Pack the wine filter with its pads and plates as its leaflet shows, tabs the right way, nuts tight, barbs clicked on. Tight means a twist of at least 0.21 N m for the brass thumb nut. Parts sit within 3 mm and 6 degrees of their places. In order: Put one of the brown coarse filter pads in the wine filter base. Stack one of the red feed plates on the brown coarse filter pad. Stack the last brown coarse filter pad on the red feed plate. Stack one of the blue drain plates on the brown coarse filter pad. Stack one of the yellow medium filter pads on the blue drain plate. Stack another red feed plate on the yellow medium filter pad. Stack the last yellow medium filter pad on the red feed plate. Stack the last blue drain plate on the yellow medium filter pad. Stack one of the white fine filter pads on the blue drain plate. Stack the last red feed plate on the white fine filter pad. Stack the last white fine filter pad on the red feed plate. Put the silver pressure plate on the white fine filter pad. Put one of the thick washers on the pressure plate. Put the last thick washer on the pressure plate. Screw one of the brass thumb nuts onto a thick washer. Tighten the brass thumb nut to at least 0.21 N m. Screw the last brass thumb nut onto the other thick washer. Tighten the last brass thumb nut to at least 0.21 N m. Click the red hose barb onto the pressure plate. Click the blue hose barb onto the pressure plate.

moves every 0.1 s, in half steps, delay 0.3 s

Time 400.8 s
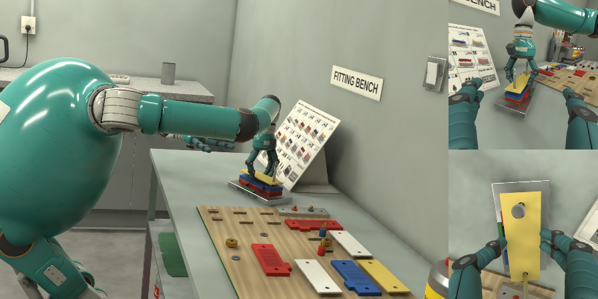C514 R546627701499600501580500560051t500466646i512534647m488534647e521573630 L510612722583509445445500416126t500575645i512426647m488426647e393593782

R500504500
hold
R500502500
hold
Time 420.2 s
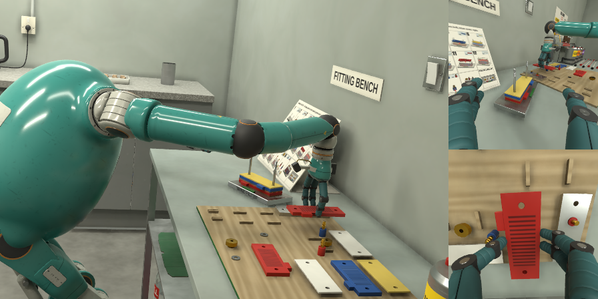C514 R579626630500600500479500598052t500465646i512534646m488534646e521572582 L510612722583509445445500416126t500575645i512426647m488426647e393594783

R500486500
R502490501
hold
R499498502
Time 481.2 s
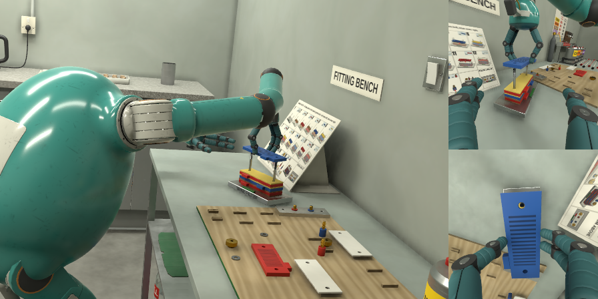C514 R546605701501600500580499560052t500465645i512535646m488535646e531562629 L510612722583509446445500416126t500575645i512426647m488426647e391583741

R500504500
R500504500
R498506499
hold
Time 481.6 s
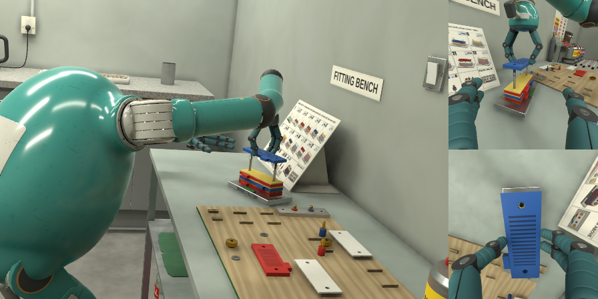C514 R546606701501600500580499560052t500465645i512535646m488535646e531562629 L510612722583509446445500416126t500575645i512426647m488426647e391583741

R501506498
R502506501
R500508500
R500508500
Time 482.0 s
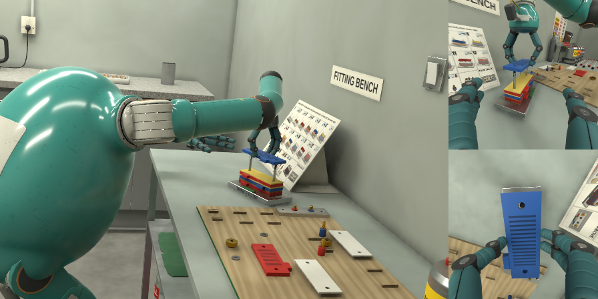C514 R545607701501600500580499560052t500465645i512535646m488535646e531563629 L510612722583509446445500416126t500575645i512426647m488426647e391583741

R500508500
R500508500
R498508499
R500508500
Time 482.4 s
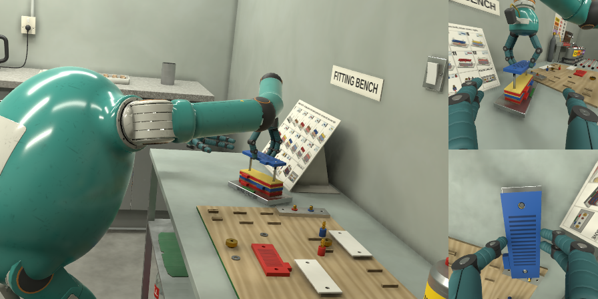C514 R546609700501600500580499560052t500465645i512535646m488535646e531564628 L510612722583509446445500416126t500575645i512426647m488426647e391583741

R500506500
hold
hold
hold
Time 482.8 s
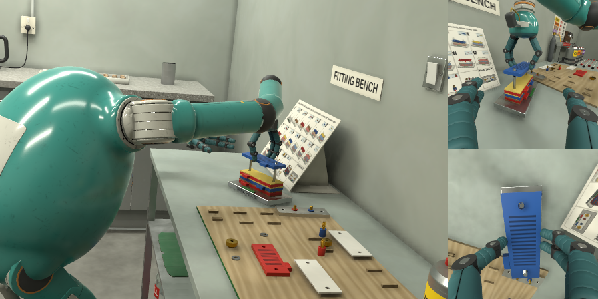C514 R546611700501600500580499560052t500465645i512535646m488535646e532565628 L510612722583509446445500416126t500575645i512426647m488426647e391583741

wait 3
R500500500
R500502500
R500504500
R500504500
R500506500
R500506500
R500506500
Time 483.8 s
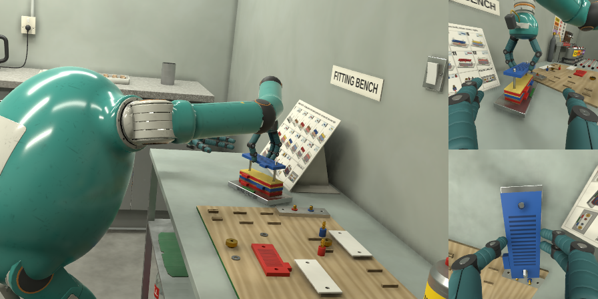C514 R546612700501600500580499560052t500465645i512535646m488535646e532565628 L510612722583509446445500416126t500575645i512426647m488426647e391583741

R500506500
R500510500
R500510500
R500510500
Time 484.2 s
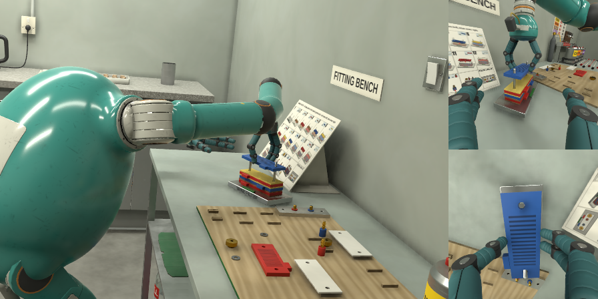C514 R546613700501600500580499560052t500465645i512535646m488535646e532566628 L510612722583509446445500416126t500575645i512426647m488426647e391583741

R500510500
R500512500
R500512500
R501510498
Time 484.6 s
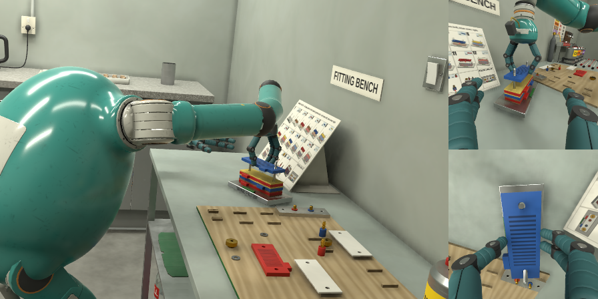C514 R546615700501600500580499560052t500465645i512535646m488535646e532567628 L510612722583509446445500416126t500575645i512426647m488426647e391583741

R501510498
R500510500
R502510501
R502510501
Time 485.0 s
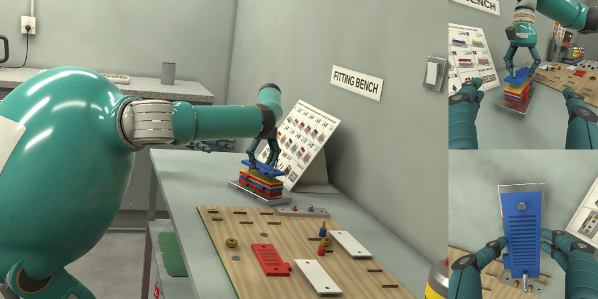C514 R546618700501600500580499560052t500465645i512535646m488535646e532569628 L510612722583509446445500416126t500575645i512426647m488426647e391583741

R500510500
R500512500
R500512500
R500510500
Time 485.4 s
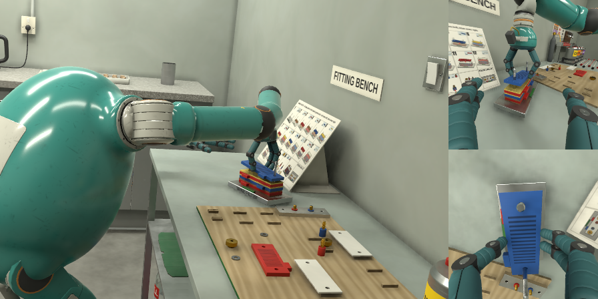C514 R546620701501600500580499560052t500465645i512535646m488535646e532570628 L510612722583509446445500416126t500575645i512426647m488426647e391583741

R500508500
R500506500
R500504500
R500504500
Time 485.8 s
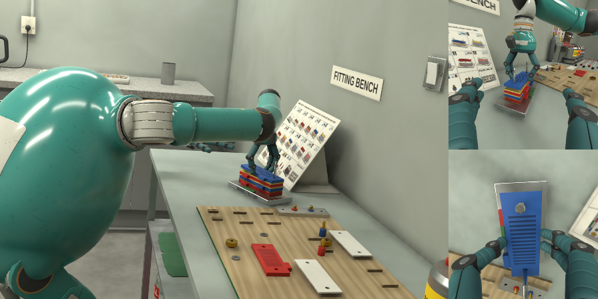C514 R546622701501600500580499560052t500465645i512535646m488535646e532571627 L510612722583509446445500416126t500575645i512426647m488426647e391583741

R500504500
hold
R500504500
hold
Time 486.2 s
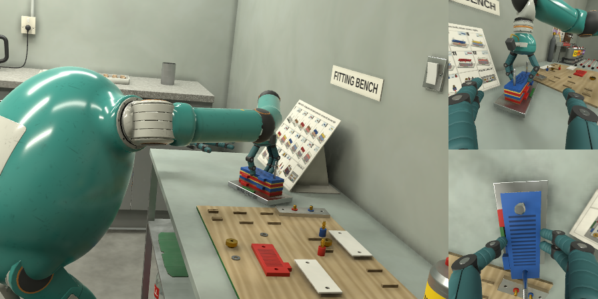C514 R546623701501600500580499560052t500465645i512535646m488535646e532572628 L510612722583509446445500416126t500575645i512426647m488426647e391583741

R500500500
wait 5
Rt500505499i500496500m500496500
Rt500502500i500499500m500499500
Rt500499500i500501500m500501500
Rt500498500i500502500m500502500
Rt500497500i500503500m500503500
Rt500496500i500504500m500504500
Rt500496500i500503500m500503500
hold
hold
